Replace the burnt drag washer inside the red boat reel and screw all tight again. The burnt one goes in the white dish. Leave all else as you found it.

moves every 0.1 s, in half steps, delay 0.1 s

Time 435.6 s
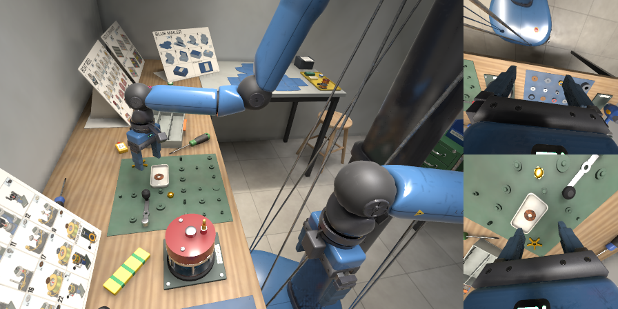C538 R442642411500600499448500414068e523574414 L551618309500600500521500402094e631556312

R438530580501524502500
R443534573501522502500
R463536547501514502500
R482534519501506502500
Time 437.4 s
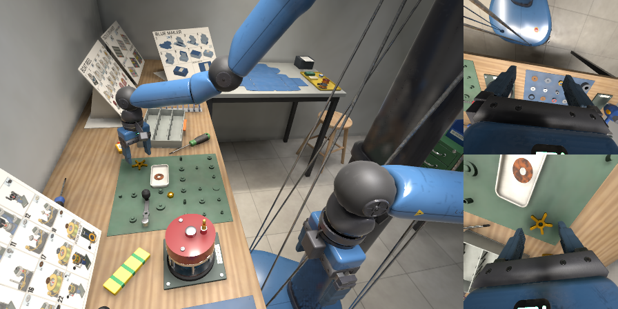C538 R428653429500600500434500425068e502565421 L551618309500600500521500402094e631556312

R498534501
R498534501
R497528500
R497522500
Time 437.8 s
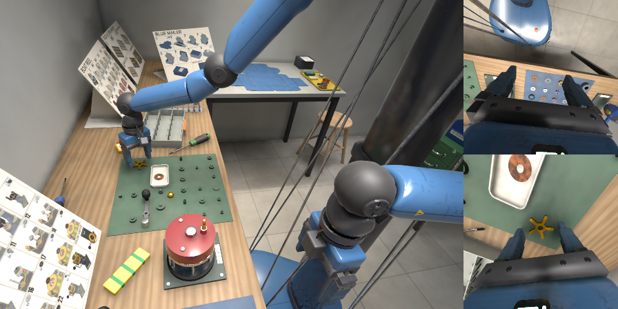C538 R428660429500600500434500425068e496561421 L551618309500600500521500402094e631556312

R500516500
R500508500
R500502500
hold
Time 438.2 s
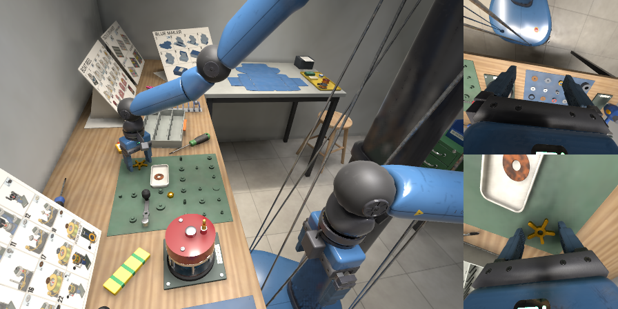C538 R428663429500600500433500425068e494559422 L551618309500600500521500402094e631556312

hold
R500500500500502500460
R500500500500502500460
R500500500500500500460
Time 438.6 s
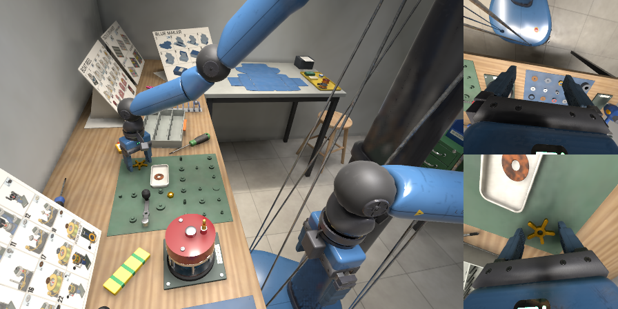C538 R428663429500600500433500426068e493559422 L551618309500600500521500402094e631556312

hold
R500498500500500500460
R500498500500500500490
R500500500500500500490
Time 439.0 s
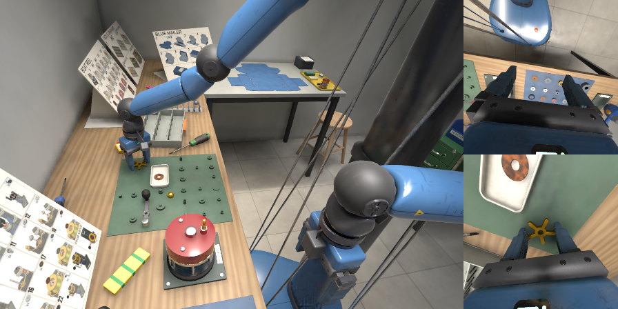C538 R428663429500600500433500426054e493559422 L551618309500600500521500402094e631556312

R500500500500500500490
hold
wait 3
R500478500
R502458499
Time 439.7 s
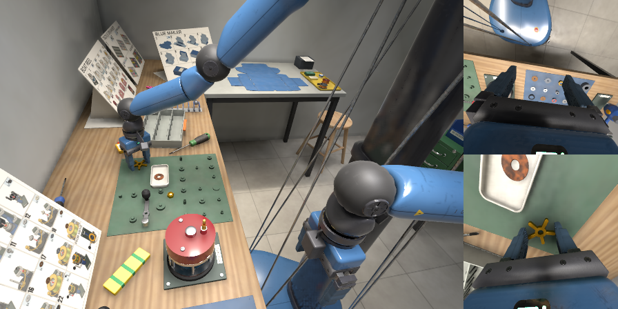C538 R428663429500600500433500426054e493559422 L551618309500600500521500402094e631556312

R505444496500498500500
R510440490500494500500
R523450471500482500500
R537464450502470499500
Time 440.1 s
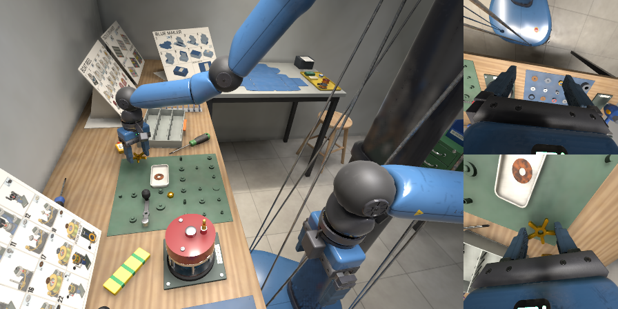C538 R429650428499600500436499423054e507568419 L551618309500600500521500402094e631556312

R550470432502460499500
R557470421499452498500
R562470417499450498500
R564470416500450500500
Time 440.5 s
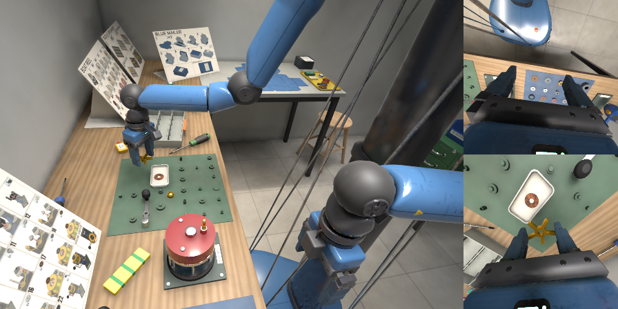C538 R440644413500600500463500407054e522574414 L551618309500600500521500402094e631556312

R564470416500450500500
R562470417499450498500
R562472417499448498500
R562472417499448498500
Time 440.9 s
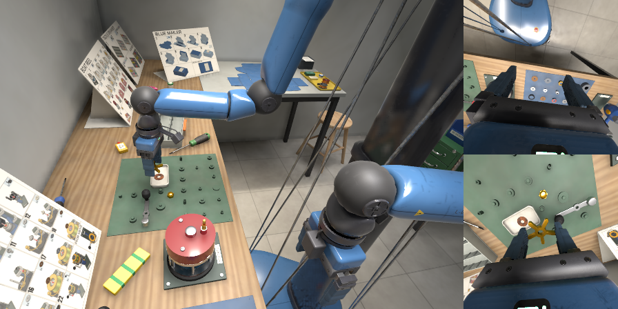C538 R452638397499600500495500400054e531576412 L551618309500600500521500402094e631556312

R562470417499450498500
R562470417499450498500
R564470416499450498500
R561470416500450500500
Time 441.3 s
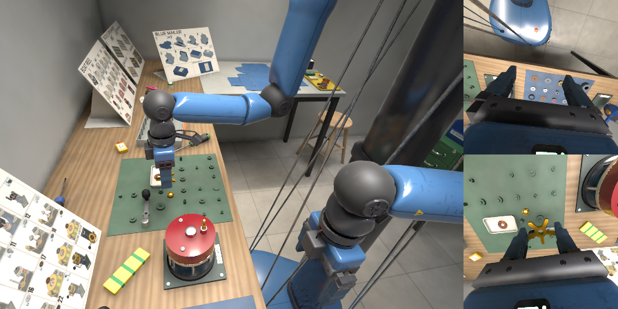C538 R466631379499600500533500406054e539577411 L551618309500600500521500402094e631556312

R561470416500448500500
R564470416499448498500
R562470417500450497500
R561470416500450497500
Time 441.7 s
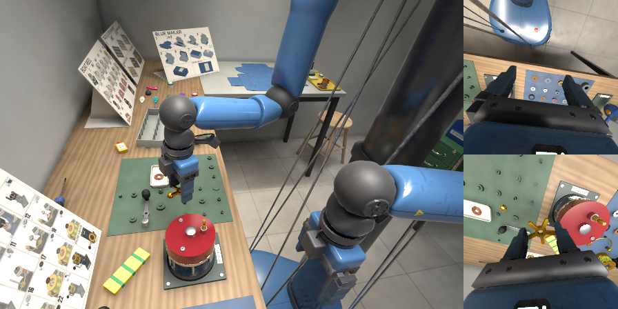C538 R480624361499600500566501425054e542578410 L551618309500600500521500402094e631556312

R561472416499450498500
R557480424499454498500
R537502450499470498500
R517522476499486498500
